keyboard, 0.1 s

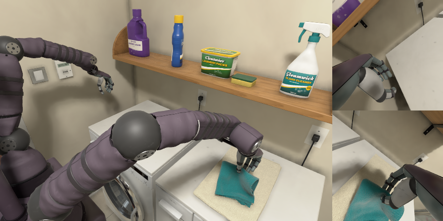R 308 580 555, -1 100 0, 66 0 75, 10, tips 15 30 140, 21 55 141, 4 54 141, -13 48 136, -27 50 121. L -382 501 1127, 0 100 0, -66 0 -75, 30, tips 15 -19 140, 21 -64 140, 4 -64 140, -12 -65 136, -27 -68 121. Camera 721, 1 49 87, 100 -1 0

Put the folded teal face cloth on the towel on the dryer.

R> d9 f8 w11 x4 L> x1
